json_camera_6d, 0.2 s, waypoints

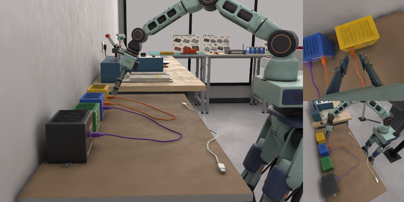R -172 -56 1538, -42 88 20, -1 -22 97, 40. Base. Camera 1244, 0 -97 -23
{"arm": {"position": [-0.172, -0.056, 1.538], "rotation": [-0.907, -0.410, -0.102, -0.009, -0.223, 0.975], "gripper": 0.040}, "base": [0.000, 0.000, 0.000]}

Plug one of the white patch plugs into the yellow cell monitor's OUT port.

{"arm": {"position": [-0.138, -0.080, 1.534], "rotation": [-0.902, -0.431, -0.001, 0.107, -0.226, 0.968], "gripper": 0.040}, "base": [0.000, 0.000, 0.000]}
